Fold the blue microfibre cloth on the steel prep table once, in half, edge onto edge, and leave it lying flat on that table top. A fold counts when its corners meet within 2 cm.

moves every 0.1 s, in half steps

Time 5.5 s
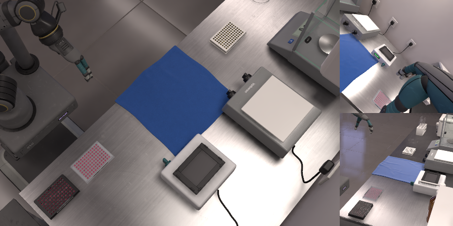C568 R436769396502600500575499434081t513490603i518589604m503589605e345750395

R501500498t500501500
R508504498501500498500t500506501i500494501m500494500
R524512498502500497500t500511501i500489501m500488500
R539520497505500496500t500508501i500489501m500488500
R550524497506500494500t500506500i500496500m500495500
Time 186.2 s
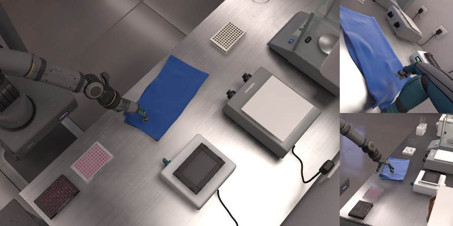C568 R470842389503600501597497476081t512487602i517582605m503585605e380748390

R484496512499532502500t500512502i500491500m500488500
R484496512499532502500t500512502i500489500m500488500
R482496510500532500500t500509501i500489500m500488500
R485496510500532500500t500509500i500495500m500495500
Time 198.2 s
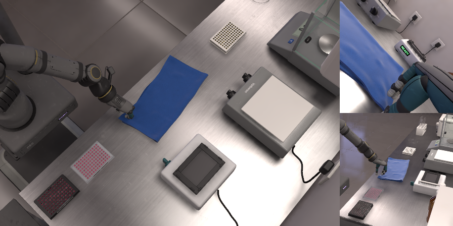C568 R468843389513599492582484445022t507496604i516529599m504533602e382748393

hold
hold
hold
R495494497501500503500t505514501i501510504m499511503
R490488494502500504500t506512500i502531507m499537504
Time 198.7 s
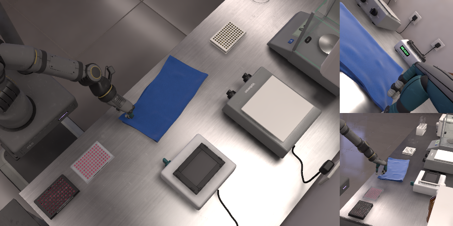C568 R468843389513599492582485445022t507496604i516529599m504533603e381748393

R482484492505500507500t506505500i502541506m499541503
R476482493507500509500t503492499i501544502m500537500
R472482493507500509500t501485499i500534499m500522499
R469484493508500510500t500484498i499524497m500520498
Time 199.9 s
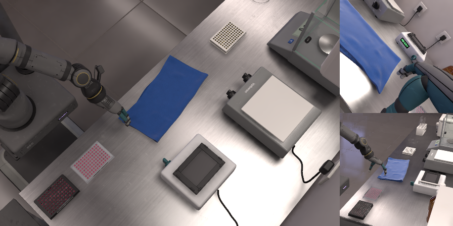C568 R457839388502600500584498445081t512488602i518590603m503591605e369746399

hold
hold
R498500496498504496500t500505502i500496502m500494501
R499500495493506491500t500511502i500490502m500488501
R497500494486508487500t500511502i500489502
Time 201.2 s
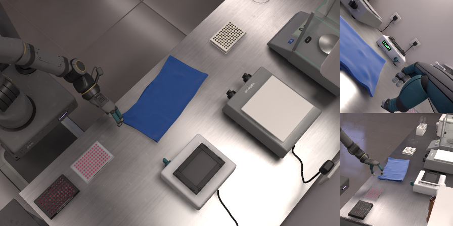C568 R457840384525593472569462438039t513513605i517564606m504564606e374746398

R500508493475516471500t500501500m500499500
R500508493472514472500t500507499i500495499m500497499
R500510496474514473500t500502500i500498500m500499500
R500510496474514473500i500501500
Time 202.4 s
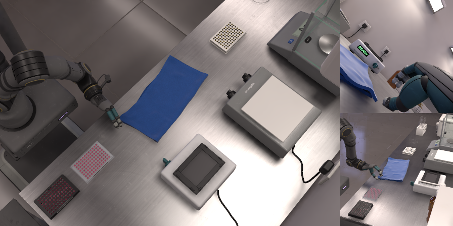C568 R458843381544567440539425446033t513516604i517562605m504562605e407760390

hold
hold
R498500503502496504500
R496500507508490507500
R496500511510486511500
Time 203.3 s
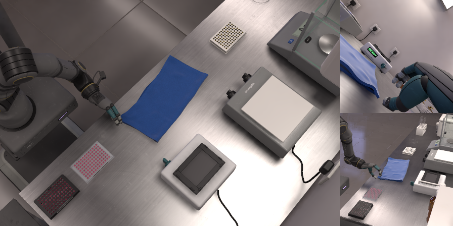C568 R458844384544575451551434445033t513516604i517562605m504562605e400756389

R502504517514484513500
R504504516514484513500
R508504514514484513500
R511506513514484513500
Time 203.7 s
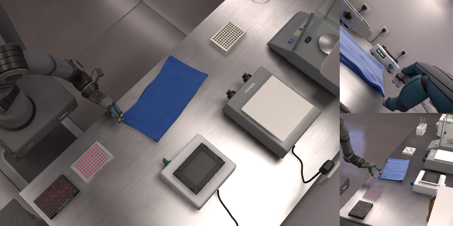C568 R458845387543580459559441445033t513516604i517562605m504562605e394753390

R515506511512484512500
R516506509511486509500
R515506506509490508500
R515504502
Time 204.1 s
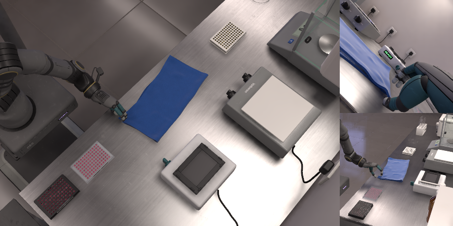C568 R460846389541585467566447447033t513516604i517562605m504562605e391751390

R514504499
R514502496
R513502494
R510500492
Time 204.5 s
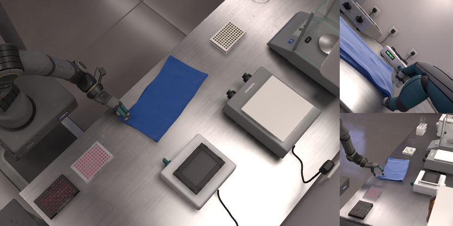C568 R463847389540586468567449447033t513516604i517562605m504562605e392752389

R508500491
R507498492
R504498493
R503498495
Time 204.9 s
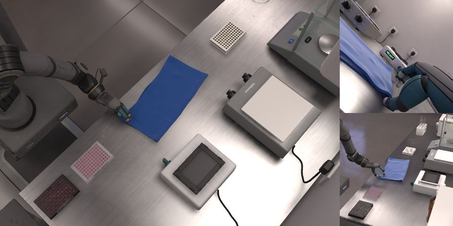C568 R464847388540586468567449447033t513516604i517562605m504562605e392752389

hold
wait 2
Rt500503500i500497500m500497500
Rt500505500i500495500m500495500
Rt500505500m500494500
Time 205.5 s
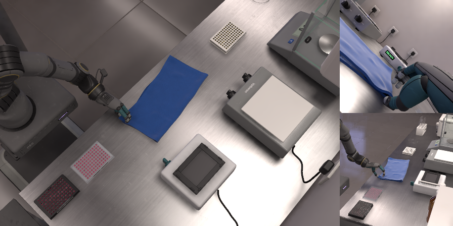C568 R464846388540586468567449447027t513519604i517559605m504559606e392752389

Rt500505500i500495500m500494500
Rt500504500i500495500m500494500
Rt500504500i500495500m500494500
Rt500504500i500495500m500494500
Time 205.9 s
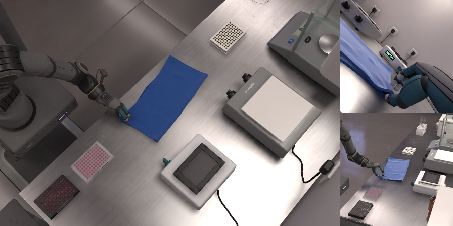C568 R464846388540586468567449447018t513523604i517554605m504553606e392752389

Rt500504500i500495500m500494500
Rt500504500i500495500m500494500
Rt500504500i500495500m500494500
Rt500505500i500495500m500494500
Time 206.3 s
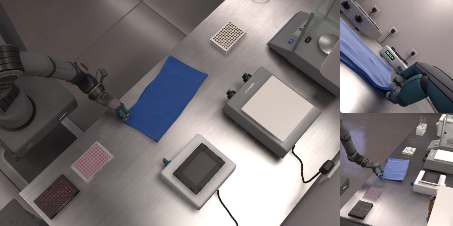C568 R464846388540586468567449447006t513528605i517548605m504545606e392752389

Rt500505500i500495500m500494499
Rt500505500i500494500m500494499
Rt500506500i500494499
Rt500507499i500493498m500495499
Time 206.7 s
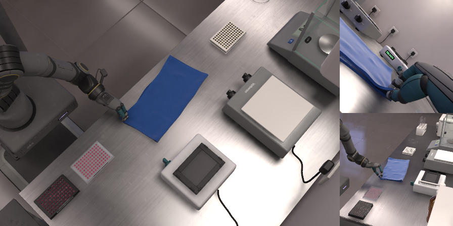C568 R464846388540586468567449447001t513530606i518544606m503542607e392752389

Rt500506498i500496498m500496498
Rt501513496i499492497m501494497
Rt501519493i499488495m501492495
Rt502520493i499487495m501491496
R498498499
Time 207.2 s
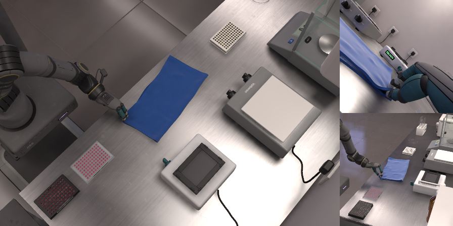C568 R464846388540586468567449447000t514530606i520542605m503542606e392752389

R497498498
Rt500520493
R498498499
hold
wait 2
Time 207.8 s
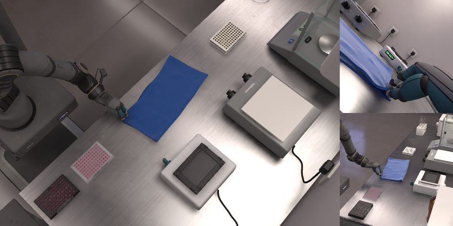C568 R464846388540586468567449447000t514532606i523541605m503538606e392752389

R499498497t500520492
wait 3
R499498497501500503500
R502496497504498505500
R503496495506498506500
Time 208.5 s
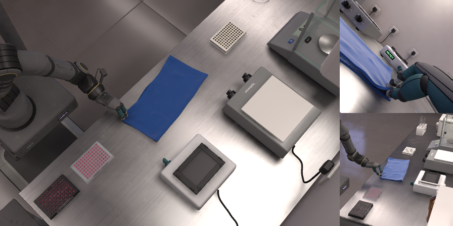C568 R464846388539587469568450446000t514532606i523541605m503538606e391751389

R504494493507498509500
R504496493508498510500
R505494491509500512500
R505496491511498513500
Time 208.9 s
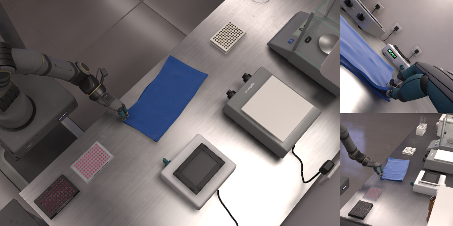C568 R464845388534590473571456445000t514532606i523541605m503538606e388750390

R506494490511498513500
R507496492511498513500
R507496492511498513500
R507498492511500513500
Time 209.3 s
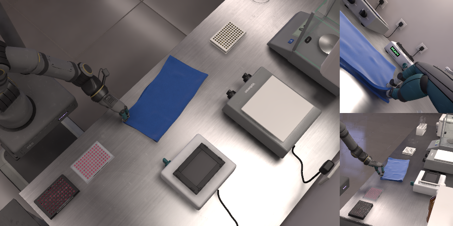C568 R465845387528594479575465443000t514532606i523541605m503538606e384749391

R505500491511498513500
R505500491511498513500
R507502492511498513500
R506502494511498513500
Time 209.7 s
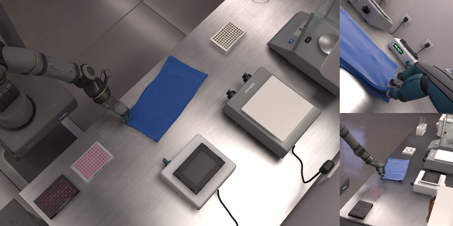C568 R465846386521597484577474442000t514532606i523541605m503538606e383748391

R506502494510498511500
R504502493508498510500
R504502493507498509500
hold
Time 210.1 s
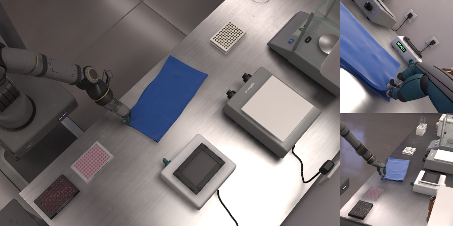C568 R466846386516598489579481442000t514532606i523541605m503538606e382748390

hold
hold
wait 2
R501496498
R501494498502502501500
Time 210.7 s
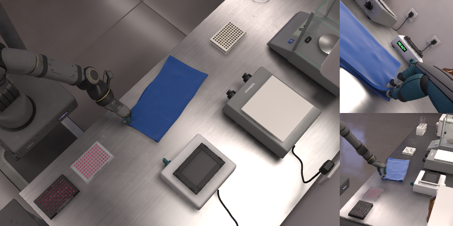C568 R466846386515598489579482442000t514532606i523541605m503538606e383748390

R502492497
R504490498
R505488496502500501500
R506488497
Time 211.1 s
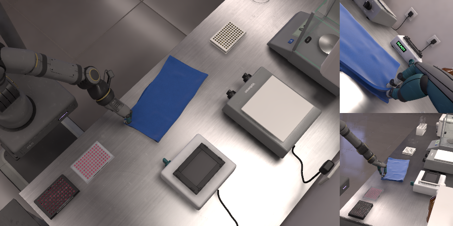C568 R466845386515598490579482441000t514532606i523541605m503538606e382748390

R506492494502500501500
R507496492502500504500
R508502491
R508506491
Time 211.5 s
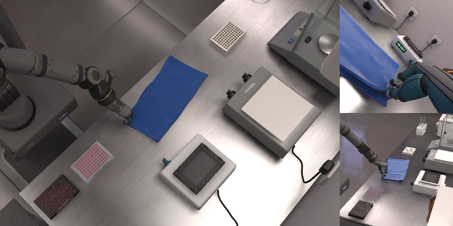C568 R467844385513599491579484441000t514532606i523541605m503538606e382748390

R507510492502500501500
R506510494502500501500
R502512497
R501510498502500501500
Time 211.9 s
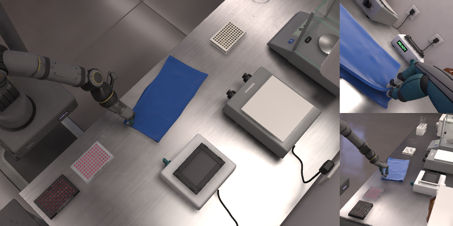C568 R468845384512599492579485441000t514532606i523541605m503538606e384749388

R498510499
R498508499502500501500
hold
R498502499501500503500
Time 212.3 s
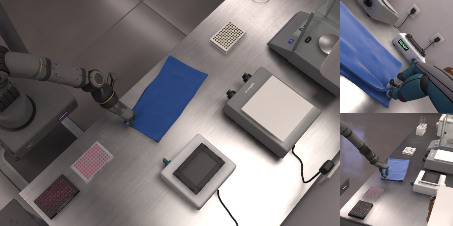C568 R468847384512599492579486441000t514532606i523541605m503538606e385749388

hold
hold
hold
hold
R498500499
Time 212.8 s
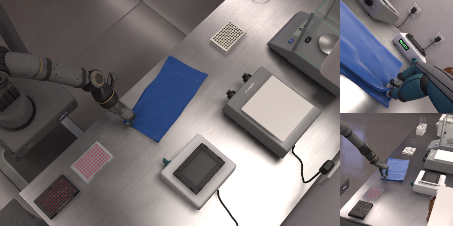C568 R468847384511599493579487441000t514532606i523541605m503538606e385749387

R497498501
R495498501
hold
R495500501
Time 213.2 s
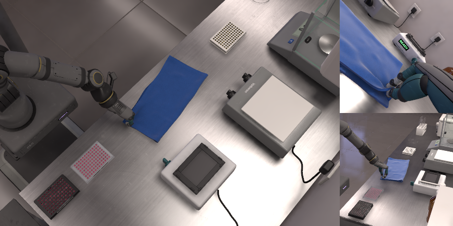C568 R467847385511599492580487441000t514532606i523541605m503538606e385749388

R496500502
R495500504
R494500503
hold
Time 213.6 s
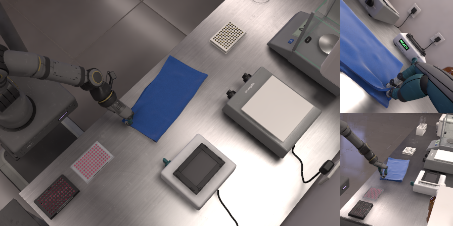C568 R467847386511599492580487441000t514532606i523541605m503538606e384749388

hold
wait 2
Rt498498499i500504501m500504500
Rt497493500
Rt496488501
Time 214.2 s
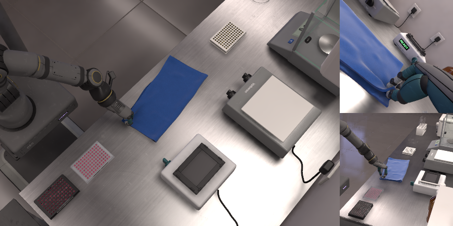C568 R466847386511599493580487441001t513529605i523544606m503541605e384749389

Rt496488501i500504501m500504500
Rt497488501i500504501m500504500
Rt497488500i500504501m500504500
Rt498487500i499504501
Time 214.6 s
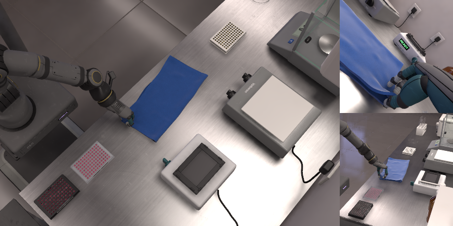C568 R466847386511599493580487441020t509514606i523548607m503545605e384749389

Rt498487499i499504501
Rt498489499i499504501
Rt499491499i499504501
Rt499493498i499504500
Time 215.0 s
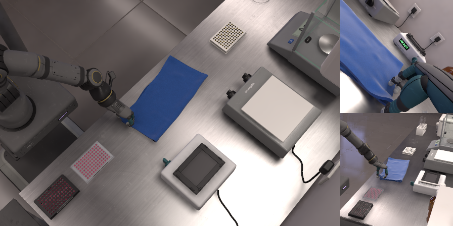C568 R466847386511599493580487441036t507501605i521553608m503546605e384749389

Ri499504501
Ri498504501
hold
Rt503509501i498505500m500507501
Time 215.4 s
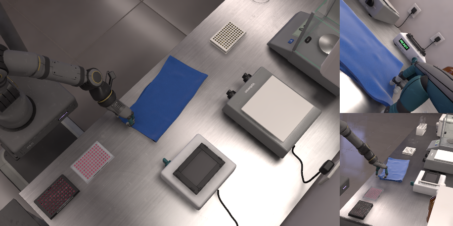C568 R466847386511599493580487441040t507499604i520556608m503546605e384749389

R495496504499498495500t506510501i498512497m500522500
R489492510494496490500t505504500i499519497m500527500
R487490518490492485500m500521499
R488490521488492484500m500512499
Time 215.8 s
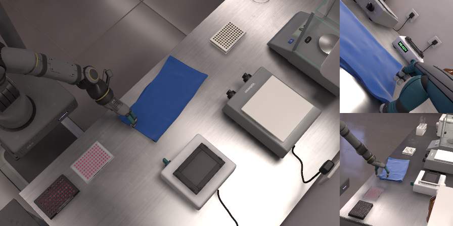C568 R465846387516598490580481443055t512504604i518572606m503572606e382748390

R492494521491492488500
R498496520494494490500
R502500517
R504502514
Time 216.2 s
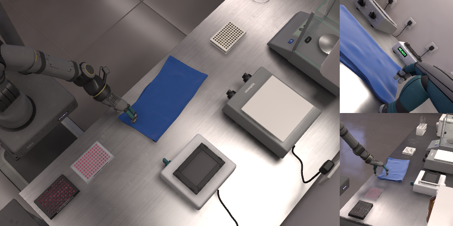C568 R465845390522597487581475446058t512504604i518575605m503575605e381748392

R506504513500500500500
R508504510
R508502507
R507502504
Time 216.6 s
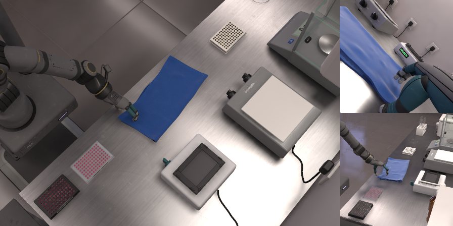C568 R467846392522597487581475447059t512504604i518575605m503575605e384748391

R506502501
R506502501
hold
hold
